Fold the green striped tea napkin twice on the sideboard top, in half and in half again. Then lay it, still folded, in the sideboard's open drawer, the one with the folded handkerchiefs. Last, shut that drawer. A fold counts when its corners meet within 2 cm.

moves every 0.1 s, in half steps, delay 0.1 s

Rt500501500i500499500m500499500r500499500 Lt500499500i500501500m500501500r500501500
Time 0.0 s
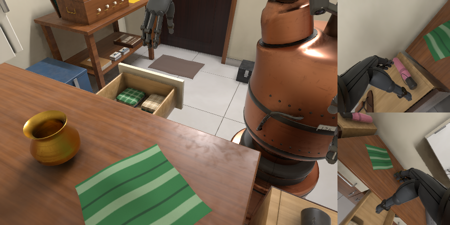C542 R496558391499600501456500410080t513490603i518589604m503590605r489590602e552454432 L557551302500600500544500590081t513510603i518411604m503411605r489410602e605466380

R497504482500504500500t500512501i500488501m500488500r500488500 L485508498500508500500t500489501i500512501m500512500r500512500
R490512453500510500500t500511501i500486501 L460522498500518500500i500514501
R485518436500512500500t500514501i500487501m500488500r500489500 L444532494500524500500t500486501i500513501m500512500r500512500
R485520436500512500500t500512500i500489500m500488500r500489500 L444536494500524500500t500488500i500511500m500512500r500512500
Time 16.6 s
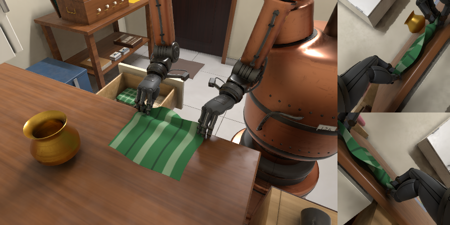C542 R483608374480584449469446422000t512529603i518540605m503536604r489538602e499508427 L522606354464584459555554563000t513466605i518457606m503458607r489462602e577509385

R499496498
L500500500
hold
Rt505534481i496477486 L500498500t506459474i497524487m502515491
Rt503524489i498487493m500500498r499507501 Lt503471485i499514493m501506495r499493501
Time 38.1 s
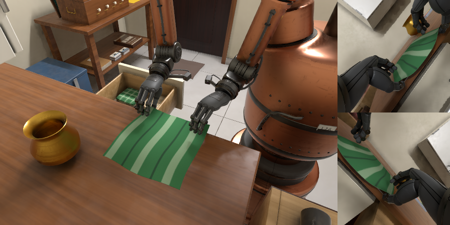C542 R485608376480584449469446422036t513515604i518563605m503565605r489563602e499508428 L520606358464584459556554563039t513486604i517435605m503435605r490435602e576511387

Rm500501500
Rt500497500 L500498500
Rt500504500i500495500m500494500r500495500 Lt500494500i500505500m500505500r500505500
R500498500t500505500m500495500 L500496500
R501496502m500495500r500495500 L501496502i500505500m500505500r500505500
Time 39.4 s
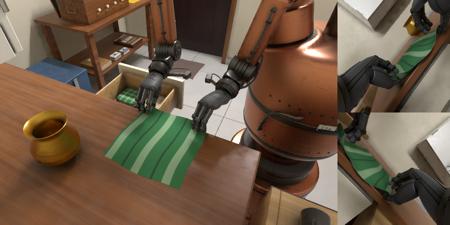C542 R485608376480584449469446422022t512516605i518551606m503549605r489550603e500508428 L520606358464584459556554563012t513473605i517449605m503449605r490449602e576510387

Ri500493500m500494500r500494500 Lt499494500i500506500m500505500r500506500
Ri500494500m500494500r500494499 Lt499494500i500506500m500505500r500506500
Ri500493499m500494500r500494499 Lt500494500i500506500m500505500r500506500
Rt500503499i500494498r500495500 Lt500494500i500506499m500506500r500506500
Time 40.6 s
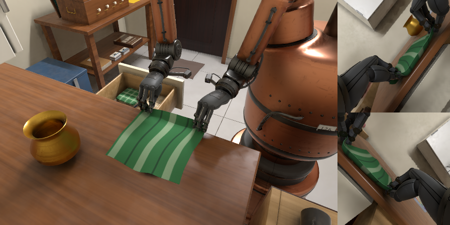C542 R485607376480584449469446422000t513529604i518538604m503537604r489538602e500507429 L520606358464584459555554563000t511462605i520457606m504458606r490462602e576510387

hold
Ri496478486
Rt505536479
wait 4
R495482491508500498500 L496478493507498494500
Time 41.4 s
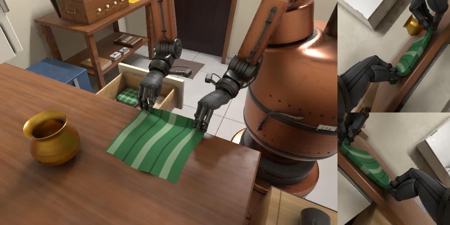C542 R485606376480584449469446422000t513531603i518539605m503536604r489538602e500507429 L520606358464584459555554563000t511462605i519457606m504458606r490462602e576510387

R490464480517500493500 L491458484514498490500
R490458474520500492500 L489452478517498487500
R490460474520500492500 L489456476518498484500
R486462475522500491500 L484460475518496484500
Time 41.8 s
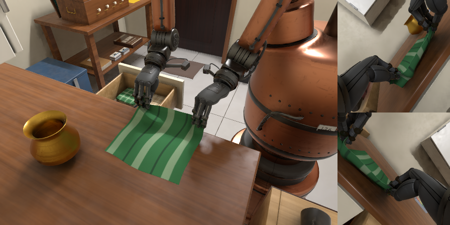C542 R483599372485591462467459415000t513531603i518540605m503536604r489538602e505493424 L518597354474591469559541570000t511462605i519457606m504458607r490462602e580498379

R484462474524500491500 L484462474518494484500
R482466468524502491500 L482466468522494483500
R482474462527502492500 L479474465524496482500
R479482456528500489500 L475482459525496484500m501515491
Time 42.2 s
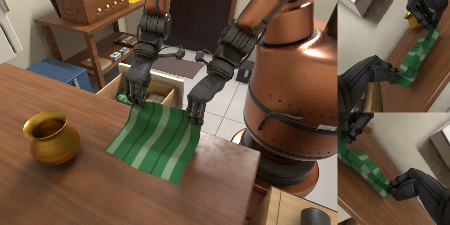C542 R480592366491597477464475410000t513532603i518540605m503537605r489538602e510484420 L515590349485597481560524576000t510461604i519457606m504458607r490462602e584492373

R476488455528500488500 L474488456525494484500
R479494458524500491500 L477494459521496485500
R481498464521500494500e500506471 L481498464519496486500
R481502466519502492500 L481502466517496488500
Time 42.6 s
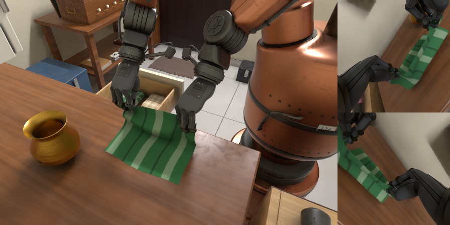C542 R474590357499600498463498407000t513532603i518540605m503537605r489538602e512482413 L510588339499600499558502581000t510460604i519457606m503458607r490462602e586496358

R478520463520504492500 L480520462519496488500
R477536459522502491500 L479538458519496486500
R477546459519502494500 L480548460516496489500
R481548466513502496500 L483550465511496495500
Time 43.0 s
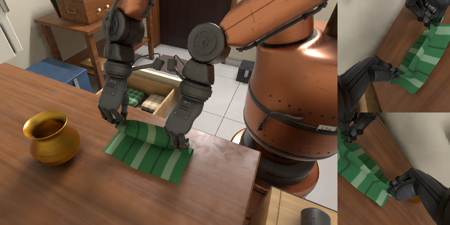C542 R470596349505599512462513408000t513532603i518541605m503537605r489538602e514486397 L506594332507599511555487583000t510460604i519457606m503458607r490462602e585506350

R487544479 L489546476506496498500
R492538486502502499500 L493538485
R496522493 L496520493
R499506498 L499506498500500500500
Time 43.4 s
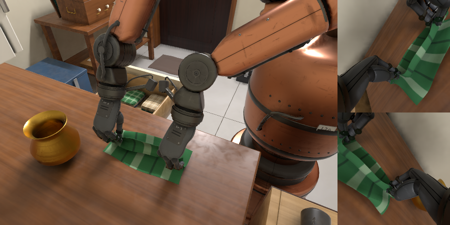C542 R467606345507598516461517410000t513532603i518541605m503537605r489538602e513496385 L503603327509598515553483583000t510460604i519458606m503458607r490462602e582521347

hold
hold
hold
hold
R505476509 L505476509498500501500e498470509
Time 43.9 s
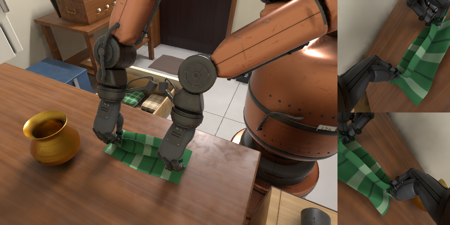C542 R467606345507599516461517410000t513532603i518541605m503537605r489538602e513496385 L503604327509598515553482583000t510460604i519458606m503458607r490462602e582521347

R508452520498500501500 L510452518
R513444529497500503500 L514442527496500501500
R517448535495498504500 L518448532494500502500
R517450541490498503500 L520450540491500505500
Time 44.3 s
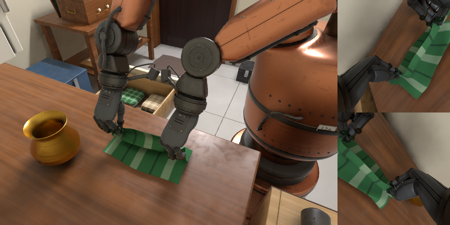C542 R469596349505599514461515409000t513532603i518541605m503537605r489538602e516485392 L505594331508599513553485584000t510460604i519458606m503458607r490462602e584507349

R521458548487500504500e498460590 L525456547488500508500
R526476559485500507500e487476608 L529474556488500508500
R527496563487500506500e483492610 L532496559487500506500
R522510554490500503500e486504584 L528510550489500503500
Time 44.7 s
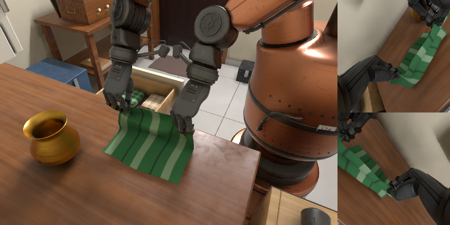C542 R474589360501600504460504408000t513532603i518541605m503537605r489538602e514480414 L511587342502600505553495584000t510460604i519458606m503458607r490462602e586494359

R516516539492500502500e492508548 L519516536492500502500
R508510520 L512510517
hold
L502500499500500500500
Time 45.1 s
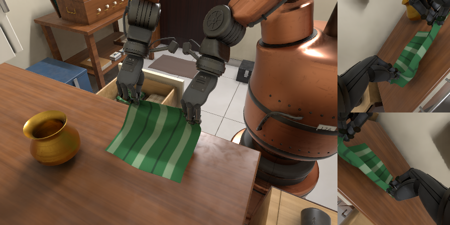C542 R478591367500600500460500408000t513532603i518541605m503537605r489538602e513480420 L514589349500600500553500585000t510460604i519458606m503458607r490462602e585492364

hold
hold
hold
hold
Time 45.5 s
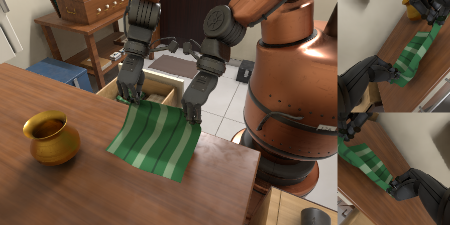C542 R478591367500600500460500408000t513532603i518541605m503537605r489538602e513480420 L514590349500600500553500585000t510460604i519458606m503458607r490462602e585492364

Le502504487
Le503506476
L502500499e503508474
R504506507493498504500 L506506507493502504500e501502496
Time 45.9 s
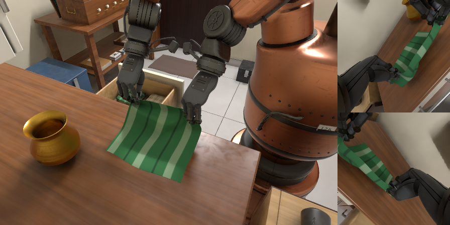C542 R478591367500600500460500408000t513532603i518541605m503537605r489538602e513480420 L514589349500600500553500585000t510460604i519458606m503458607r490462602e586493361

R510514520483498507500 L512514517486506508500e494498527
R510518526480500508500 L513516523481506512500e489496553
R511520528478500509500 L516518525479506513500e487500560
R510522526476500509500 L517522522479506513500
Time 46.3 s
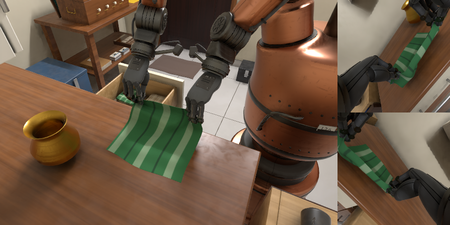C542 R480595371494599486462485409000t513532603i518540605m503537605r489538602e511483423 L517593353491599487556515581000t510460604i519458606m503458607r490462602e584493370

R509524524476500511500 L517524522479506513500
R510526526478498511500 L517524522479508513500
R509524524476498509500 L518524524479508515500
R509524522478500509500 L515526523481506514500
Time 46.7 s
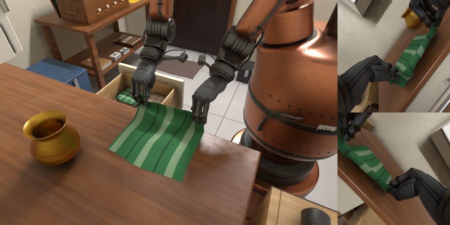C542 R483600376488594469465467412000t513532603i518540605m503537605r489538602e506491427 L519598358479594473558534574000t510460604i519458606m503458607r490462602e581497380

R508524520480500508500 L515526521483506513500
R506524519480500508500 L516526518483506512500
R506524519481500508500 L515524516484504511500
R505522517483498507500 L513522515486504510500
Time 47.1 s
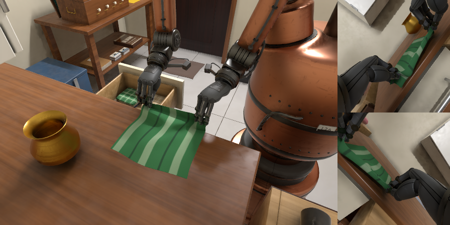C542 R485604379483589457467454418000t513532603i518540605m503537605r489538602e503499431 L521602362470589465557546568000t510460604i519458606m503458607r490462602e579503387

R504520513485498507500 L513522515488504508500
R500514508491500505500 L511520507493502504500
hold
R498500501498500501500
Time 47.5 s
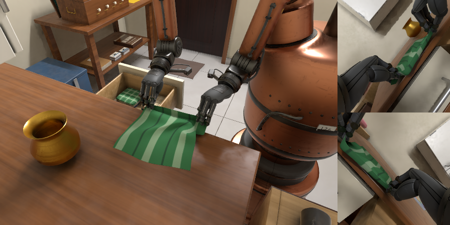C542 R486608381480584450470446421000t513532603i518540605m503537605r489538602e501508435 L523606364464584460555554563000t510460604i519458606m503458607r490462602e577510392

R498500501
hold
Rt505533481 Lt509461475m502515491
Rt503525487i497485492m501498497r499506502 Lt507472485i497516492m501506496r499494502
Rt501499500i500509501m499519503r497522503 Lt503499498i499492501m500487500r498478503
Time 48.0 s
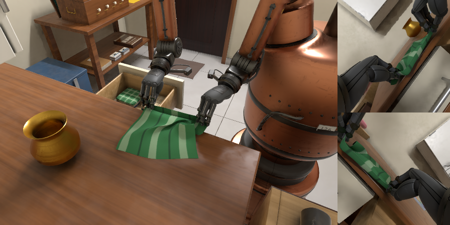C542 R486608381480584449470446422000t513532603i518540605m503537605r489538602e501508435 L523606364464584460555554563000t510460604i519458606m503458607r490462602e577510392

Rt500475502i500531501m500531502r500532501 Lt502528501i500470501m499470499r498470501
Rt500469502i499533500m500531500r499529499 Lt503537500i499470500m499468499r500473499
Rt500472501m500521498r502515498 Lt502537499i499477498m501479498r502485498
Rt500487499m500512498r502509498 Lt501519498i499489497m501491498r502490498
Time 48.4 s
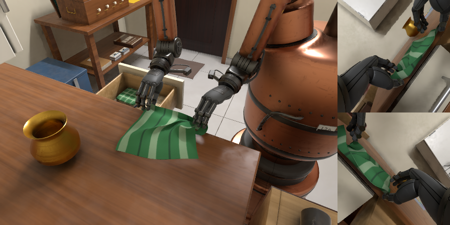C542 R486608381480584449470446422045t513510605i518569606m504568607r488570604e501508435 L523606364464584460555554563043t513485606i518431607m502428607r488432604e577510392

Lt500507499i500496499m501498499r501494499
Lt499501500i500498500
hold
Lr500499500
hold
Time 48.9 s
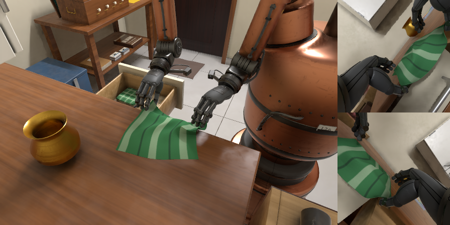C542 R486608381480584449470446422060t513503604i518575605m503576605r490576602e500508435 L523606364464584460555554563061t512498604i518424605m503424605r490424602e577510392

hold
R504492505t500511500i500491500m500490500r500491500 L521494500t500489500i500510500m500510500r500509500
R504480507502500499500t500513500i500489500m500488500r500489500 L535486500t500486500i500512500m500512500r500512500
R502462501509496495500t500512500i500489500m500488500r500488500 L525464494507494494500t500487500i500512500m500512500r500512500
R497448489517490493500t500511500i500488500m500488500r500488500 L505444488515490487500t500489500i500512500m500512500r500512500
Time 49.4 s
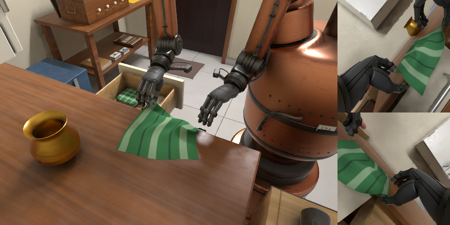C542 R486604382482586452470448420039t513514604i518566606m503565605r490566602e502502435 L528602364466585460555552565038t512486604i518435605m503435605r490435602e579504391

R489452472523486493500t500510500i500487500m500488500r500488500 L490448480520486484500t500491500i500512500m500512500r500512500
R483464457527486492500t500510500i500491500m500490500r500492500 L482462474522484483500t500491500i500508500m500510500r500508500
R476472440527486492500t500503500i500493500m500495500r500494500 L473472466525484484500t500495500i500506500r500506500
R472478427527484494500t500504500m500497500 L467478460525484486500t500497500m500503500
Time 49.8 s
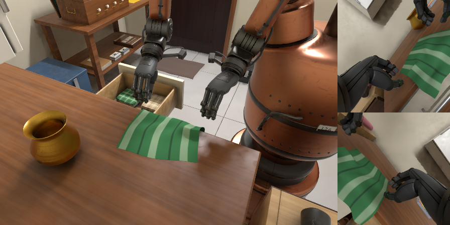C542 R482595373492594467476466409017t513524605i518553606m503553605r490554602e508488426 L525593358481594472552533578017t512476604i518446605m503447605r490446602e583492381

R471490419530484495500t500499500i500498500m500499500 L463490455525484486500t500497500
R471500417530484495500t500507498i500495498m500497499 L460502451525484486500t500497499i500503499m500502499
R472514421526486496500t500503500i500500499m500499500 L462516451525484486500t501491497i500506498m500503498
R474526428524488497500i500501500 L465528454522488489500t500499500i500499500m501500500
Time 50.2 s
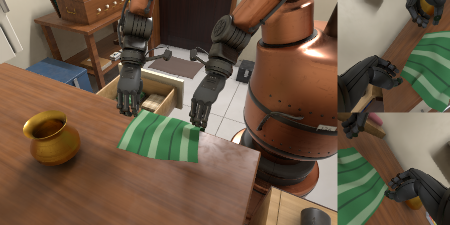C542 R476596356498599488487488402009t513528604i518549604m503551605r490552602e508488412 L517594348495599489544512589010t513472604i518451605m503449605r490448602e583496367

R480530441520490498500m500501501 L471530461519490492500i500498501m500499501
R487524456515494500500m500501500 L481524470513494494500
R495512476 L490514486506498498500
R500502494502498499500 L497504497
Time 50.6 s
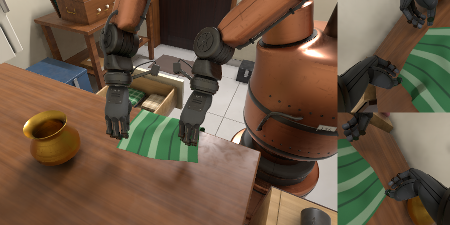C542 R472601346500600499492499400012t513527605i518552605m503552605r490552602e508494399 L512599342500600499540501592012t512473604i518448606m503449605r490448602e582504360

L500498500500500500500
R501500502
hold
R501502502 L502502499
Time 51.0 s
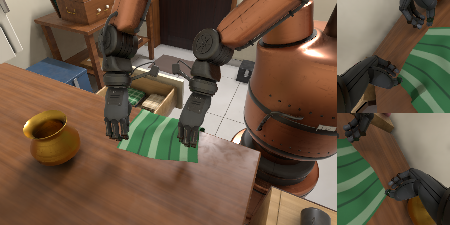C542 R472601347500600499493499400012t513527605i518552605m503552605r490552602e508494399 L512599341500600499540501592012t512473604i518448606m503449605r490448602e582504359

R504520507 L501520489
R507540510 L498540480
R507548508 L499548484
R503540503e483532512 L500542494
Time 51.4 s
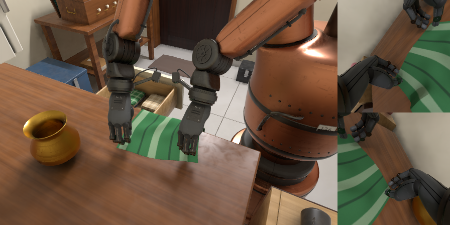C542 R473608348500600499493499400012t513527605i518552605m503552605r490552602e505499400 L512606338500600499540501592012t512473604i518448606m503449605r490448602e580510358

R501522502e488520510 L502522499
R500506500e497506503 L500506500
R496506495500504500500t499499500e499504498 L498506492500504500500
R493506490500508500500 L495506483502510499500i500499500
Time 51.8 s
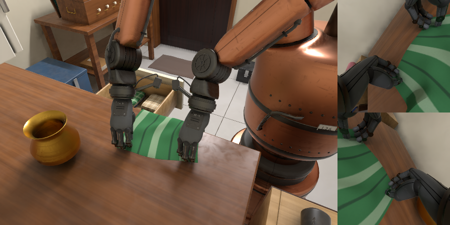C542 R473610348500600499492499400012t513527605i518552605m503552605r490552602e504501401 L511609338499600499541502591011t513473604i518450605m503449605r490448602e580512358

R492506486500510500500 L493506475502514499500m500499500
R491506484500510500500 L489506472500516500500i500497500
R488506483500510500500 L489504470500516500500
R488506483500510500500 L489504470500516500500t500499500m500499500
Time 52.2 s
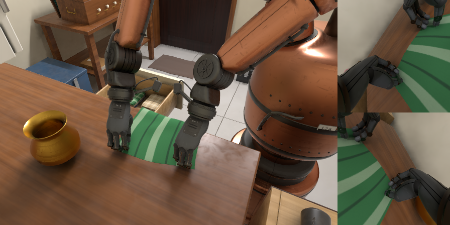C542 R471610345500600499484499401013t513526605i518551605m503552605r490552602e504502399 L509609332499600499551501586012t512474604i518449605m503449605r490448602e581513354

R489506484500510500500 L489506470500516500500
R489506484500510500500t499502500 L491506471500516500500
R489506484500510500500 L491504471500516500500t500499500i500499501
R489506484500510500500 L489504470500516500500
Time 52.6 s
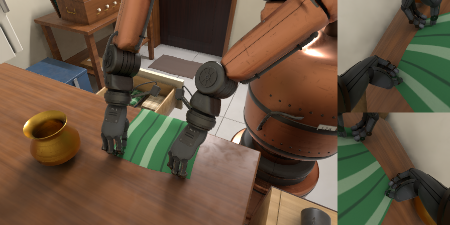C542 R469610342499600500477499403013t513526605i518552605m503552605r490552602e504502397 L507609326499600499561501579012t513473604i518448605m503448605r490448602e583515349

R489506484500510500500 L489506472500516500500t499499500
R490506486500510500500t499502499 L491506476500514500500
R493506492 L495506483500508500500
hold
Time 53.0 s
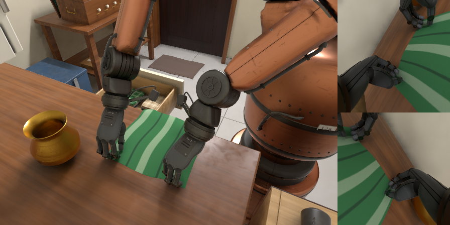C542 R467611339500600500471500404012t513527604i518551605m503552605r490552602e505503396 L505609321499600500568501573011t514472604i517449605m503448605r490448602e584517345

Lt498500500
Lt498501500
Li500497500
Li500497500
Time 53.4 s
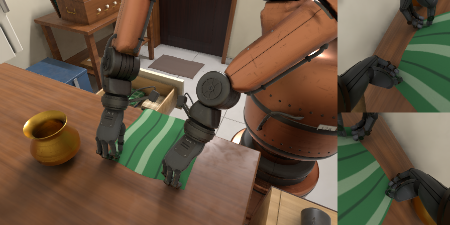C542 R467611339500600499471499404011t513528604i518551605m503552605r490552602e505503396 L505609321499600500568501573011t514472604i517449605m503448605r490448602e584517345

Rt498501500 L500506494t497501500i501497501
R499504502i500502500 L497504490
R499496504 L500496492
R499484504498502501500i500502501m500500501 L501484498i500498501
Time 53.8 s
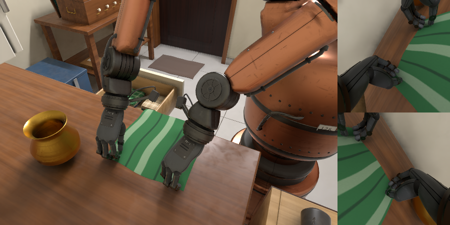C542 R467610340500600500471500404011t512528604i518552605m503552605r490552602e505503397 L505608320499600500568501573012t511473604i518448606m503448605r490448602e584517344

R505468511492506502500t500499500i500500501 L507468515495498504500t501500500e498460520
R513458521489510503500i500499500 L516458531490496507500i499501499e496438541
R518460538485508505500t501499500m500500499 L523460547486496510500i499502499
R525470555479506506500 L529470560481496514500
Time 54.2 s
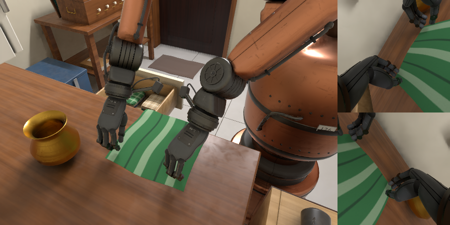C542 R470603344497600492465491407011t512528604i518552605m503552606r490552602e505497407 L507601326494600493567509574012t512473604i518448605m503448605r490448602e584506352

R530480570474504510500 L532480572478496517500i500501500
R532488580472502511500 L531486581477498520500
R537494587470500511500 L532492584477500521500e490488555
R540498592470500511500 L535500588477500521500
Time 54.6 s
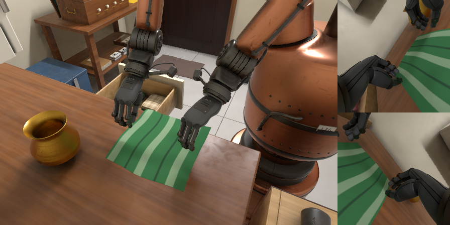C542 R477600361489595471465469412012t512527604i518552605m503552605r490552602e506492417 L514597343479595476563531571012t512473604i517449605m503448605r490448602e582499366

R540508586472500511500 L537508583477500520500
R536522577474500510500 L538518576478500517500
R530526566477498507500 L535526567483498513500
R525524549483498505500 L528526550486498510500
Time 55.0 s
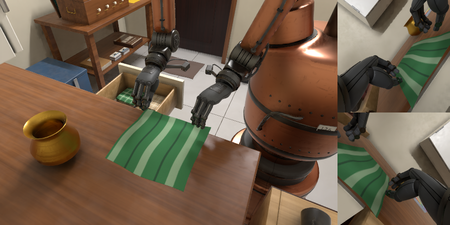C542 R485603377482586453469450419012t512527604i518552605m503552605r490552602e502501429 L521601360467587463557550565012t512473604i517449605m503448605r490448602e578504381

R517518530490500503500 L517520530492500507500
R508508512496500501500 L508508512497500503500
hold
R500500500
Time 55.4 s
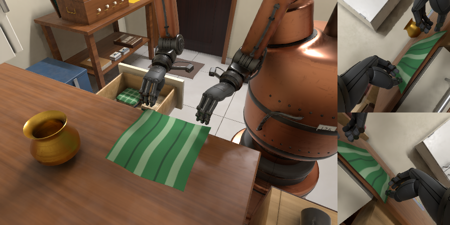C542 R487605381480584449470445422012t512527604i518552605m503552605r490552602e501505432 L523603364464584459555555563012t512473604i517449605m503448605r490448602e577508386

hold
R500510500t501487500i500513500m500513500r500512500 L500504500t500512500i500488500m500488500r500488500
R501526498t501483500i500517500m500515500 L501512502t500517500i500483500m500485500
R499536496m500515500 L502518501m500485500
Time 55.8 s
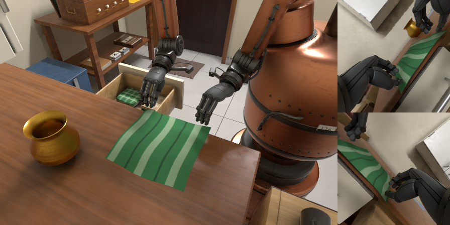C542 R487608381480584449470446422030t513518604i518561606m503561605r490561603e500508432 L523604364464584459555554563029t512481605i518440606m503439605r490439603e577509386

R497536497r500508499 L502518501r500491500
R499530496m500503500 L502518501
R501522498r500504500 L501518502
R503514503 L499516498
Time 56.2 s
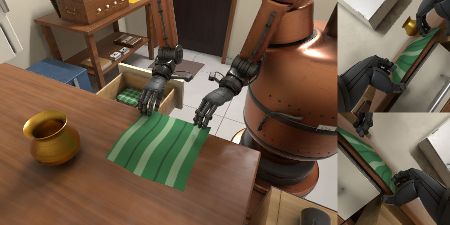C542 R487615380480584449470445422045t513511604i518569605m503569605r490568602e498515431 L524609364464584459555554563046t512490604i518432605m503431605r489431603e576513386

R505506511 L499512496
R505498511 L496506495
R504488507i500498500 L495502491
R498486494 L497500489
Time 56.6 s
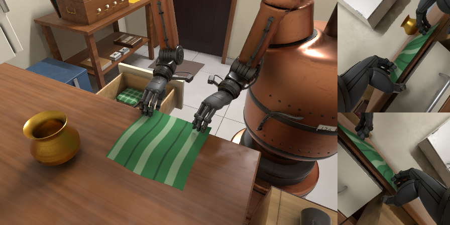C542 R488614382480584449470445422046t513510604i518569605m503569605r490569602e498514432 L523610363464584459555554563046t512490604i518432605m503431605r489431603e575515386

R490492480 L496500487
R488498472 L493500485
R488498472 L493500485
R492494481 L495494489
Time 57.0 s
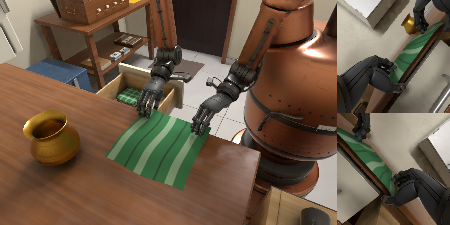C542 R485613377480584449470446422045t513510604i518568605m503569605r490569602e498513429 L521611360464584459555554563046t512490604i518432605m503431605r489431603e575515384

R497486490 L496486495
R499480496 L499480498
R499480498 L499480498
R499480498 L499482496
